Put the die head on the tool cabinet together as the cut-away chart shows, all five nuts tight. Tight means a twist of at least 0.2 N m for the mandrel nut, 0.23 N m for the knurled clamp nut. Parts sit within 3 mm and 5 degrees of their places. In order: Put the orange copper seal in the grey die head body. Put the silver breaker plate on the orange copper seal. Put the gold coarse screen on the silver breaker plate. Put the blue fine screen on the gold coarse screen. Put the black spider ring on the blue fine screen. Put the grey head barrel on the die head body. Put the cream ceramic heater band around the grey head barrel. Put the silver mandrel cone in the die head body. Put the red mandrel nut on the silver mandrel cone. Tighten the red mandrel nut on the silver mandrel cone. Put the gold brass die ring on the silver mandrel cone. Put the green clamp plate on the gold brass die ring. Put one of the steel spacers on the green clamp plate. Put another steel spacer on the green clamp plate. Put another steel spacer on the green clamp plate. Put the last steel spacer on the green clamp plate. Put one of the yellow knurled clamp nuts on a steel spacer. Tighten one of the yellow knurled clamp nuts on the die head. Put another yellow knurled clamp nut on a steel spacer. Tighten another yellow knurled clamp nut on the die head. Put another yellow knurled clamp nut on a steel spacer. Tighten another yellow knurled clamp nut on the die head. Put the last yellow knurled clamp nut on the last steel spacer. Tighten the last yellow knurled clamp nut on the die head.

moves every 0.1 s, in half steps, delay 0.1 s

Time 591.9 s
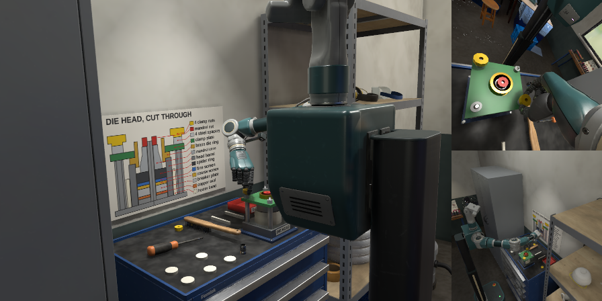C510 R515586555501600500501500400010t515530624i516567625m506544567r491540559l479539553e578522539

R499498496501608502500e593506492
R499498496501608502500m500500497
R499498498501608502500m500501498r499501499l500501499e598498477
R499498498501608502500
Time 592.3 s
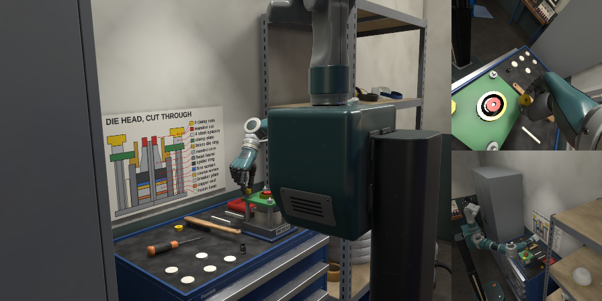C510 R515587555501600500437501422011t515530624i516566625m506544564r491541557l479540552e593523537

R499500498501608502500
R497500499501600502500m500500499r500501499l500501499
R497500499501588502500e551492475
R497500499500580500500
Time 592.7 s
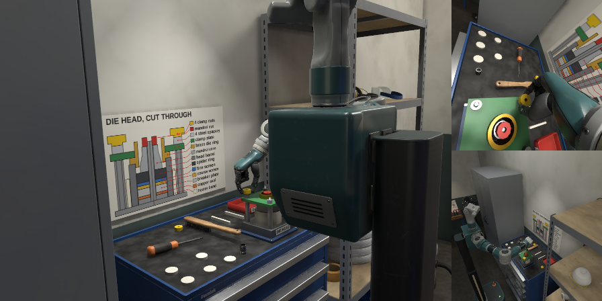C510 R515587555500600500400500492011t516529624i516566625m506545563r490542556l478542551e612522530

R497500499500576500500
R499500496500574500500e519514493
R499500498500574500500
R499500498500578500500
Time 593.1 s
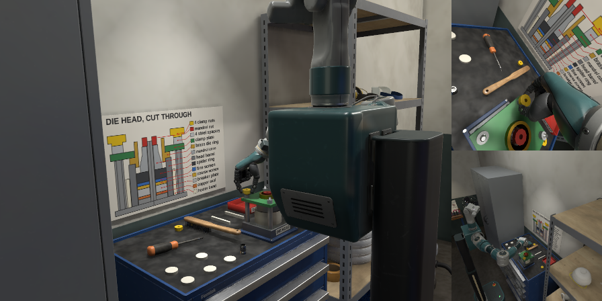C510 R515586554500600500407500538011t515529624i516566625m506545562r490542556l478542551e616523528

R499498498502582499500
R499500498502588499500
R500500500500598500500t503523492r500501500
R500500500500606500500e422480531
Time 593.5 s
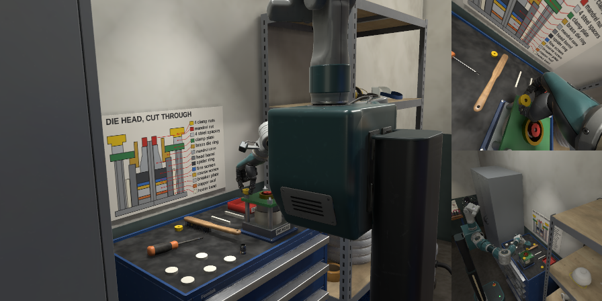C510 R514587554499600499453500588011t515529624i516566625m506545562r490543556l478542551e609522532

R500500500501610497500
R500498500501610496500
R500500500499610496500e395492521
R500500500499610498500t504522493i502481494
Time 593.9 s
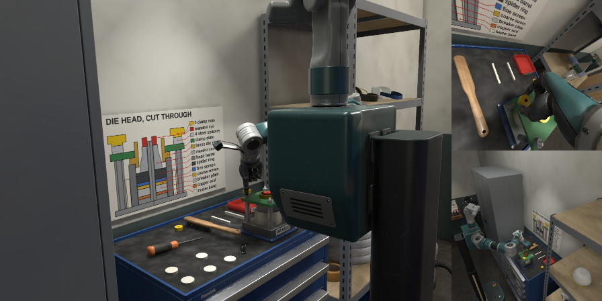C510 R514587554499600499528501596011t514529624i516565625m506545562r490543556l478542550e588519538

R501500497501610497500e407500508
R501500497499610496500e413488502
R501500497499610496500t505523492e420470495
R501500496499594496500t503514496i502488497e438470493
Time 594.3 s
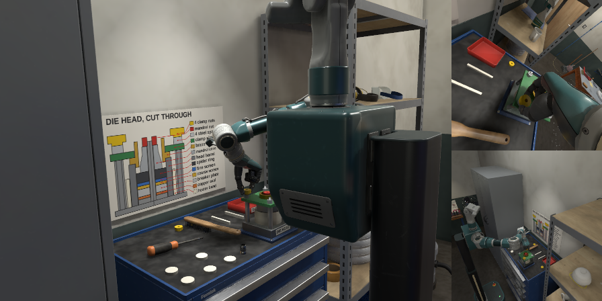C510 R514587555499600500583501556011t514529624i515566625m506545562r490543556l478542550e575518539

R501500496499558498500t500502500i500498500
R501500496497508499500t500499500i500501500
R501500496497450499500t500498500e519488499
R501498496497410499500t501498500i500501500
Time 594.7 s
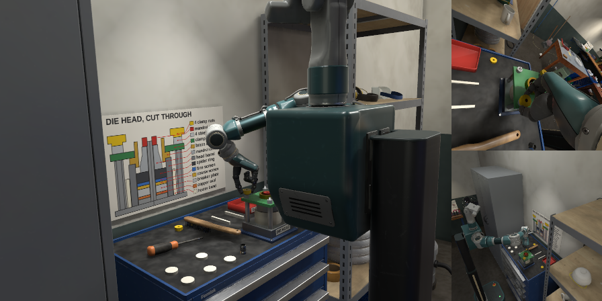C510 R514587555500600500595500532014t514527624i515568625m506545562r490543556l478542550e567514538

R502498495500394500500t500498500i500502500
R502498495500392500500t500493500i500506500m500499503r500498502l500499502e573490497
R501498496500392500500t500493500m500499506r500497504l500499503
R501498496500392500500i500502500m500500507r500498507l501498506e601518491
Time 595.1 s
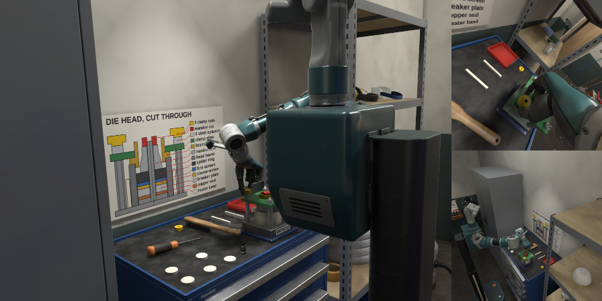C510 R514587555500600500538500593023t514521624i515573625m506544565r490541558l478541552e583511537

R501500496500394500500t501499500m500500506l500499503
R501500497501394502500i500499500m500500506r500500504
R501500497501392502500l500500502
R501498497501396502500t500501500r500500502
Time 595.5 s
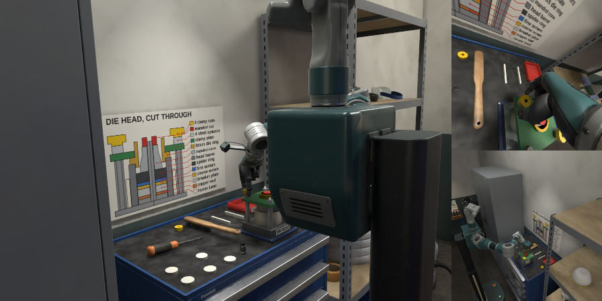C510 R514587554501600499462501592024t515520624i515573625m506543573r490540564l478540556e605517533

R499498498501406502500r500500502
R499498498501414502500l500500502e549514478
R499500498498420501500
R500500500498426501500
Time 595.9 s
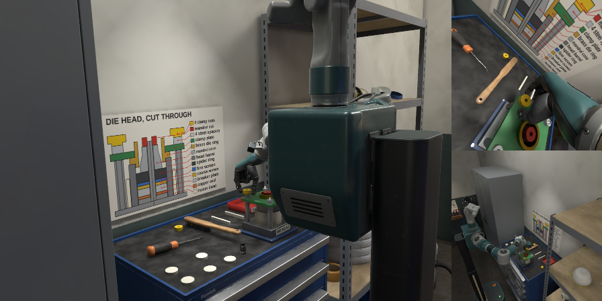C510 R514587554501600501418500557023t515520624i515573625m506544574r490540566l478540558e614520529

R502500499499428503500l501499501
R502498499499428503500
R501498497500426500500
R499498496500424500500
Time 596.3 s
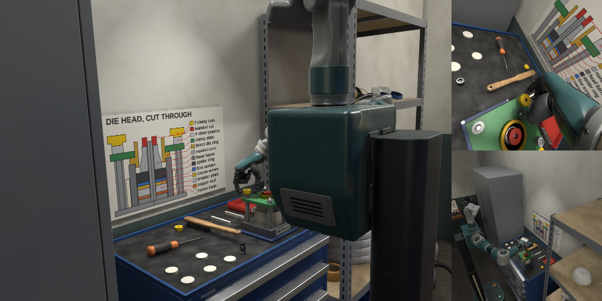C510 R515587555500600500400500508023t515520624i515573625m506544574r490540566l479539560e615521529

R499498496501416502500
R499498496501406502500
R501498496500396500500e421496529
R501498496500392500500
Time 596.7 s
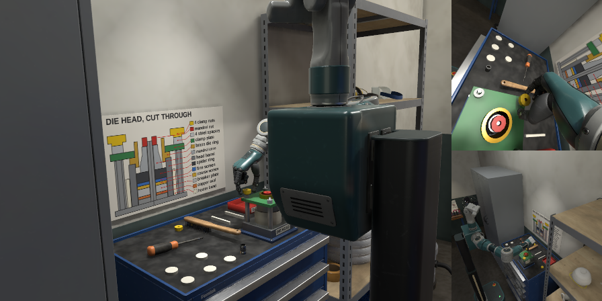C510 R515587555500600500420500439023t515520624i515573625m506544574r490540566l479539560e602522534

R499496496500392500500
R501498496499392498500e394500520
R501498496501390497500
R501498496502390499500
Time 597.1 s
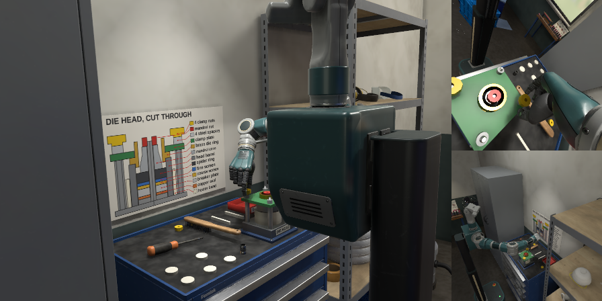C510 R514587555499600500476499403023t515520624i515573625m506544574r490540566l479539560e587522538

R501500496501392497500e411494501
R501498497501392497500
R501498497503390497500
R501500497504392499500t500501500i500499500e456488495
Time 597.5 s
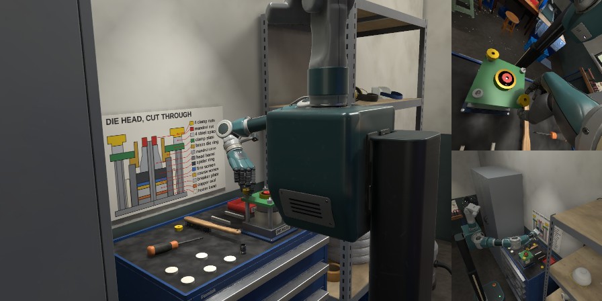C510 R514587554499600499552500414023t515520624i515573625m506544574r490540566l479539560e570521539

R502498499504420499500t500507500i500495500
R502496499501458497500t500505500
R502500499501486497500t500505500i500495500
R501500497502496499500t500504500i500495500
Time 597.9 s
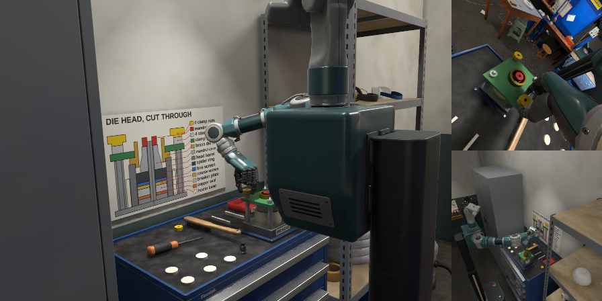C510 R514587555500600499585500448015t515526624i515568625m507544574r490540566l479539560e564519538

Rt500504500i500495500
Rt500502499i500497499
Rt501510497i502489497m500500498r500500498l500500498
R499498498500532500500t502519494i503482494m500500497r500500497
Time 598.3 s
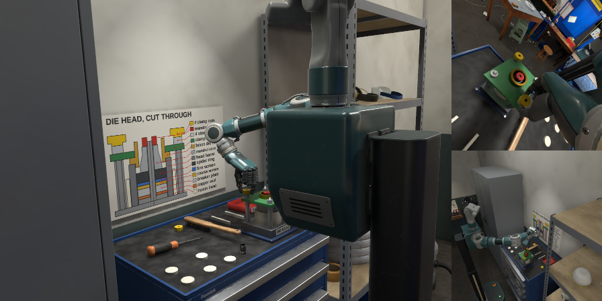C510 R515587555500600500586500449013t515527624i515566625m507544573r490540565l479539559e564519538

R499498498500574500500t502522493i503478493m500500497l501500497e510510503
R501498497500600500500i503478492m500500497r500500497
R501498497500608500500t502521493m500500497r500500497l501501497
R501498496500608500500i504477492m500500497r500500497e563510503
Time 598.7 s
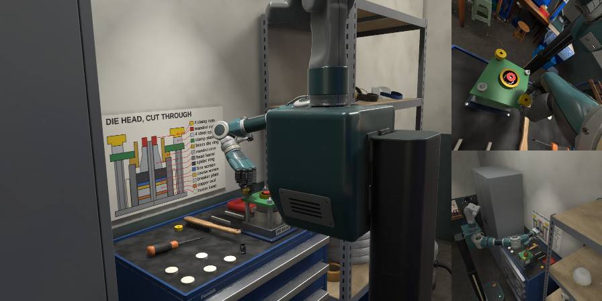C510 R515587555500600500548500412011t515529624i515566625m507544570r490540562l479539556e567520538

R501498496501608502500m500500497r500500497l500500498
R499498496501608502500m500500497r500500497l500500498
R499498496501610502500e595504491
R499498496501610502500i503478492m500500497r499501498l500501498
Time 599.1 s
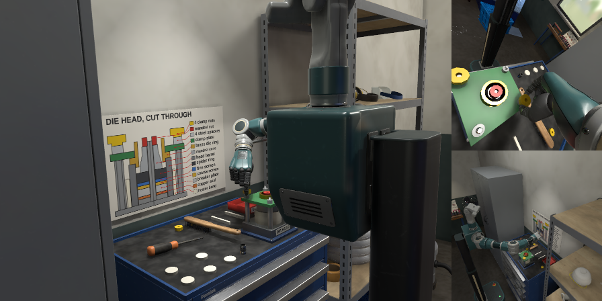C510 R515587555501600500472500404011t515529624i516566625m507544566r491540559l479540553e583522539

R499498498501608502500e600496476
R499498498501606502500
R499498498500604500500t503521493m500501499r500501499l500501499
R499498496501596502500
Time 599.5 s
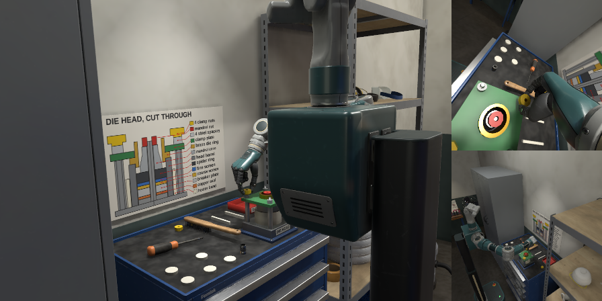C510 R515587555501600500413501451011t515529624i516566625m507544563r490541557l479541552e602522534

R499498498501586502500
R501498496500578500500r500502499e537492480
R501498496500574500500
R499498496500574500500e518508491
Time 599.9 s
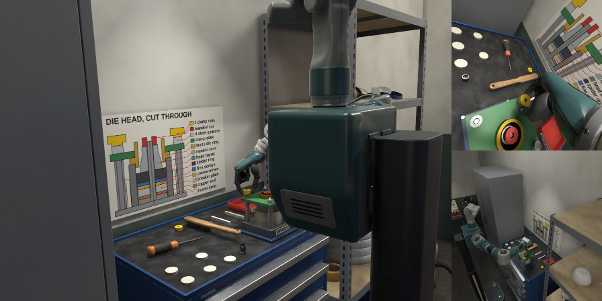C510 R515587555500600500400501510012t516528624i516565625m507545563r490543556l478541551e614521529

R499500496500574500500e512524498
R499500496500576500500
R499498496502580499500
R499498496502586499500
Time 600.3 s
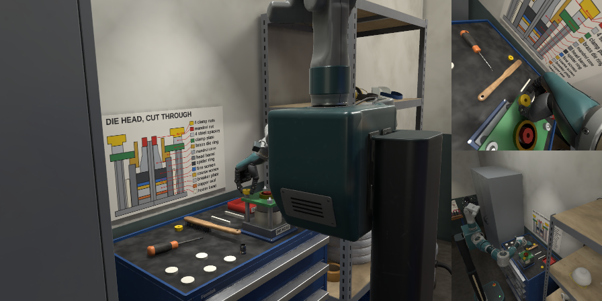C510 R515587554500600499419500559012t515528624i516565625m507545563r490543556l478541551e616524529

R499500498500596500500
R497500499500604500500e420482531
R497498499501608497500
R497498499501610497500
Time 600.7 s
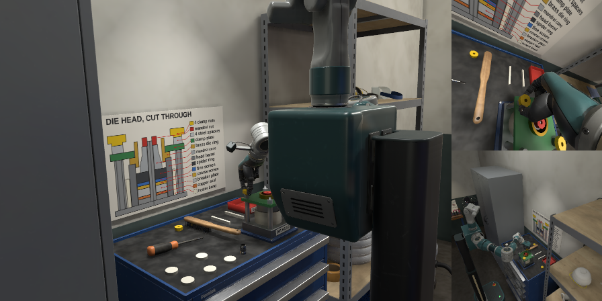C510 R514587554499600500485500599012t515528624i516565625m507545563r490543556l478541551e600521535

R499500498499610498500
R499500498499610498500e404496516
R499500498499610498500t506522493
R501500497499610496500e411482503
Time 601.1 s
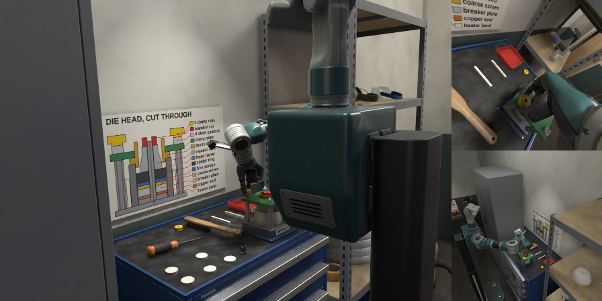C510 R514587555499600500551500586012t514528624i516565625m507545563r490543556l478541551e585520538

R501500497497610497500e416470497
R499500496499602498500t504516496i502485496e429462492
R499498498499566498500t500505499i500496499
R499498498497518499500t499499500i500501500e486488497
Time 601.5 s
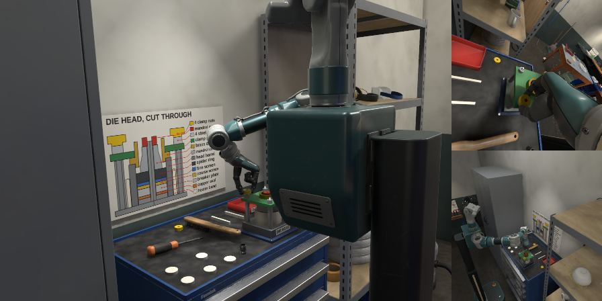C510 R514587555500600501596500529012t515528624i516566625m507545563r490543556l478541551e568515538

R501500497497460499500t500498500
R501498496500416500500t501498500i500501500
R502498493500396500500t501498500i500502500e555484499
R502498493500392500500t500494500i500506500m500499502r500499502l500499501
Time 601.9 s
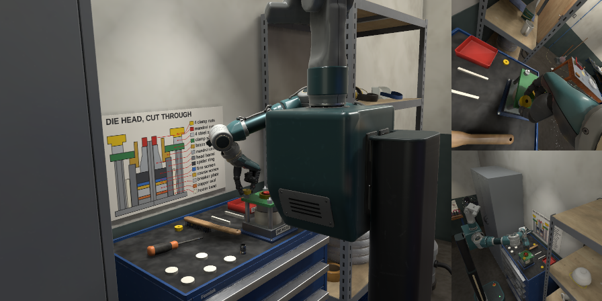C510 R514587555500600500573500568017t514525624i516568625m507545563r490543556l478541551e574511537

R501498496500392500500t501494500m500499506r500498504l500499503
R501498497500392500500i500503500m500498507r500497505l500499503
R501498497500394500500t501499500m500499507r500499506l501499505
R501498496500394500500i499500500m500500505
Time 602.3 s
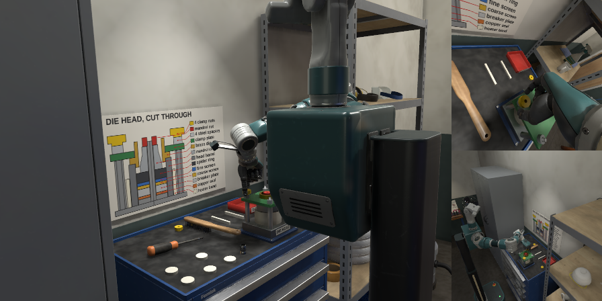C510 R514587555500600500513500599023t515520624i516573625m507543569r490540560l478540554e587512537

R499500496500392500500r500500504l500500503e607544473
R499500498501394502500m499501502l500500502
R502500499501404502500r500500502l500500502
R501498497501412502500m500500501r500500501
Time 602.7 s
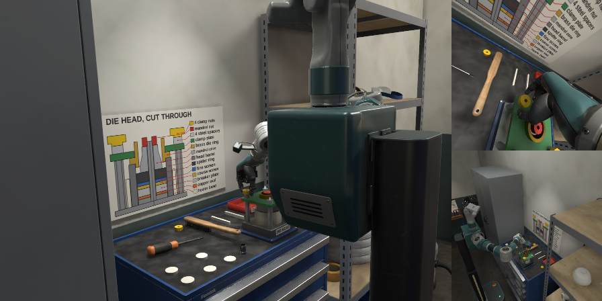C510 R514587554501600500441500581023t515520624i515573625m506543573r490540565l478540558e608519532

R499498498498418501500
R500498500498424501500
R500498500499428503500
R502498499499430503500e494494502
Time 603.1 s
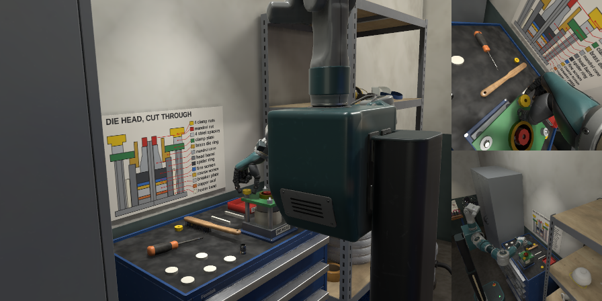C510 R514587554501600500406501535023t515520624i515573625m506543574r490540566l478540559e615522529

R501498497501428502500
R497496499501426502500
R499500496500418500500
R499500496500406500500
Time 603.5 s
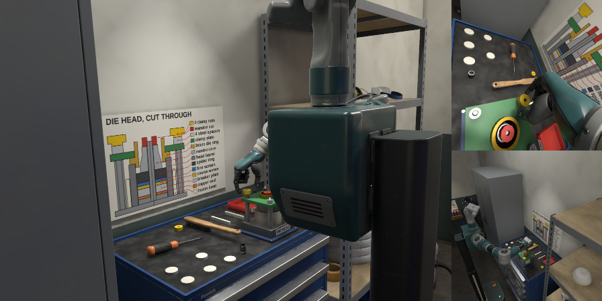C510 R514587555500600500401500484023t515520624i515573625m506543574r490540566l478540559e612521530

R499500496500396500500
R499498496500392500500e410498529
R501498496500392500500
R501498496500392500500
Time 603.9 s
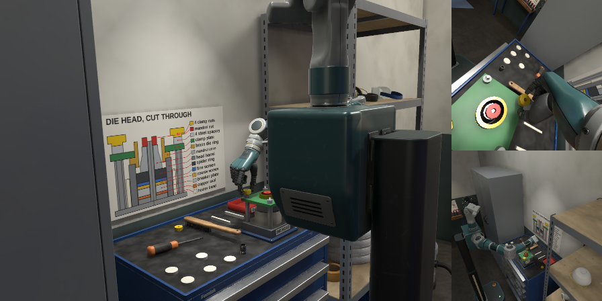C510 R514587555500600500438500421023t515520624i515573625m506543574r490540566l478540559e598522536

R501500496499392498500e396498513
R501498496501392497500
R501496497501390497500
R503498497501390497500e425496498
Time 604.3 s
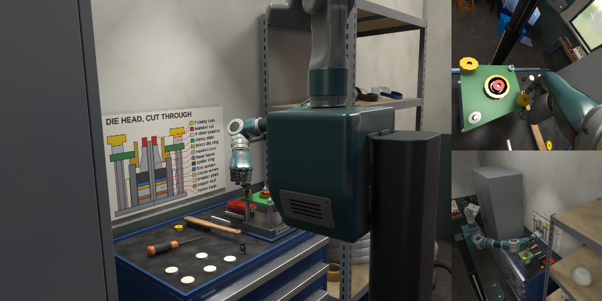C510 R514587555499600500511500401023t515520624i515573625m506543574r490540566l478540559e578522539

R503500497503392497500
R501498497504392499500e451484494
R501500497502412499500t500505500i500495500
R501496497501450497500t500510500
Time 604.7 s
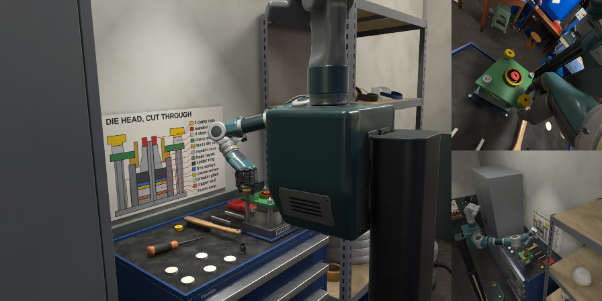C510 R514587554499600499577500437023t515520624i515573625m506543574r490540566l478540559e566520538

R502498499503480497500i500495500
Rt500503500i500495500
Rt500498500i500495500
Rt501507498i501492498m500500499r500500499
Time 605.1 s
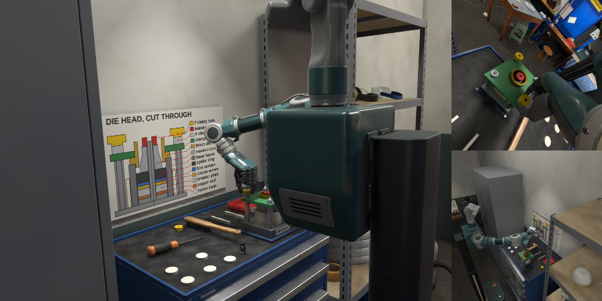C510 R514586555500600500586500449014t515527624i515568626m507543574r490540566l478540559e564519538

Rt502516495i503485495m500500497r500500497l501500498
R499500496501524502500t502520494i503481493
R499500496501566502500t503523493i504477492m500500497r500500497l501500497e510508503
R501498497500596500500t503526491i504473490m500500497r500500497
R501498496500606500500t503529489i504471488m500500497r500500497l500500498
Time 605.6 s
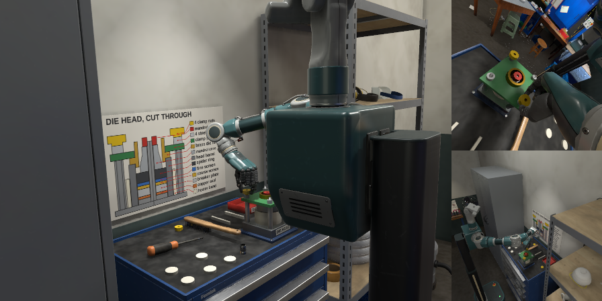C510 R514587555500600500567500425011t515529624i517567625m507543570r490540562l479540556e566520538

R501500496500608500500t505532486i504467485m500500497r500500497l500500498e559512504
R501500496501610502500t506534485i504465484m500500497r500500497l500500498
R501498496501608502500i503466484m500500497l500501498e586502496
R499498496501608502500t505532486i505468486m500500497r500501498l500501498
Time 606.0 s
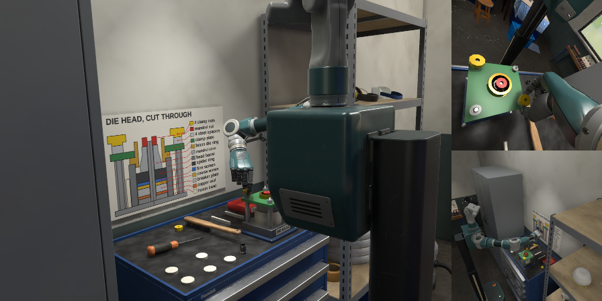C510 R515587555501600501504500400010t515530624i516566625m507543567r490540559l479540554e577522539

R499500496500608500500t503529488i505471488l500501498
R499498496499608503500t503527489i504473489m500501498e599498479
R501500496501608502500t503526490i503474490r499501499l500501499
R501500496501606502500m500501499
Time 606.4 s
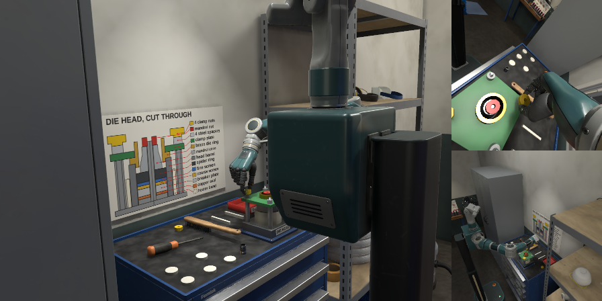C510 R514587555501600500433500426010t515529624i520566625m507544564r491541557l478541552e597522536

R500500494501598502500t507530487i498470486r499501499
R499500496500586500500t508531487r500501499
R499500496500578500500t509531488e538496482
R499500496500574500500t507530488i503472488
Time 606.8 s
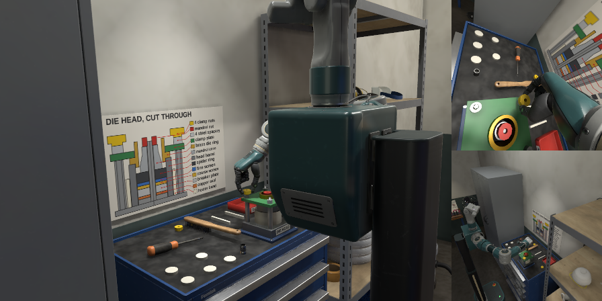C510 R515587554500600500401500487011t514529624i517565625m507545563r490542556l478542551e612522530

R499500496500572500500t504529489i503474490r500501500
R498500494500572500500t503527490i504476491e513518495
R498500494502576499500t502526491i504477492
R499500496502580499500t502525491i504478492
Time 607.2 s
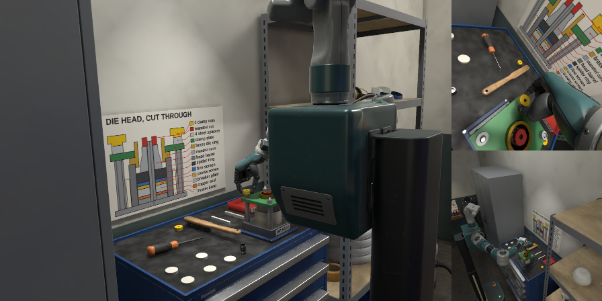C510 R515587555500600499408500539011t518529624i515565625m507545563r490543556l478542551e616522528

R497500497502584499500t502523492i504479492
R497502497500594500500t502523492i504479493
R497502499499604498500
R497502499501608497500t503524491i502478492e410484533
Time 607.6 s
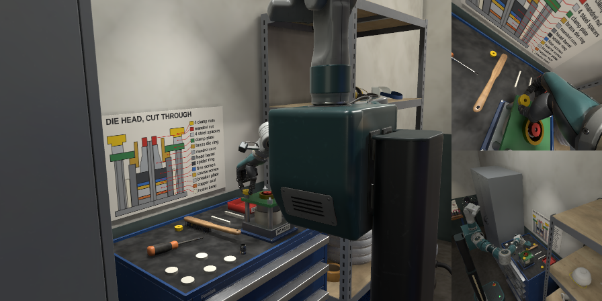C510 R515587554499600499446500584011t516529624i516566625m507545563r490543556l478542551e610522531

R497500499501610497500
R497500499501610497500
R499500498499610498500e395496517
R499500498499610496500
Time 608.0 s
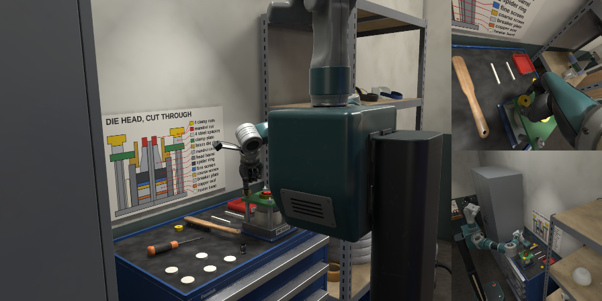C510 R514587554498600500521500598012t515528624i515565625m507545563r490543556l478542551e590520537

R501502497499610496500e412492504
R501502497499610496500e420472497
R501500496499604496500t504519494i503482494e424458491
R501500497499572498500t501508498i501493498e450470493
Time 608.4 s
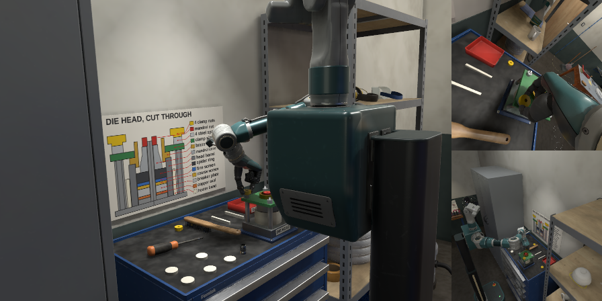C510 R514587555499600500584501554011t515529624i515566625m507545563r490543556l478542551e572517538

Rt499499500i500501500
R501500497499472498500t500498500
R503500497499422498500t501498500i500501500
R502498495499394498500t501498500i500501500e555482499
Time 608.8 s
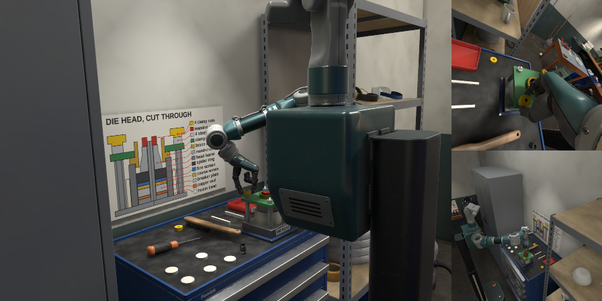C510 R514587555499600501594500534014t514527624i515568625m507545563r490543556l478542551e567513538

R502498493500390500500t500494500i500505500m500500501r500500501l500500501
R502498493500390500500t499493500m500499505r500498503l501498503
R502498495500388500500t500495500m500498507r500499503l500499502
R501498497500388500500t500498500m500499507r500498506l500498505
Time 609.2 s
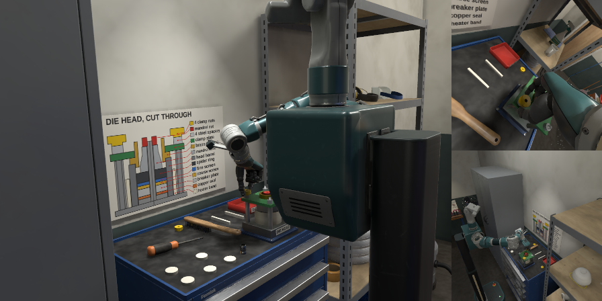C510 R514587555499600500544500590022t515521624i515572625m507544565r490542557l478541552e582511537

R501500496500390500500t500500501m500500506e614542480
R499500496502390499500r500500504l500500503
R499498498502390499500t500501500r500500502l501500502
R500498500501400502500m500500501r500500502
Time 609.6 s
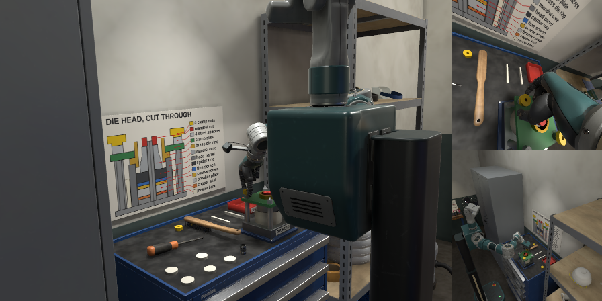C510 R514587554501600500456500590024t515519625i515573625m507543573r490541564l478540557e608519532

R502498499499412503500
R502500499499420503500r500500501l500500501
R500498500500426500500
R500498500500428500500
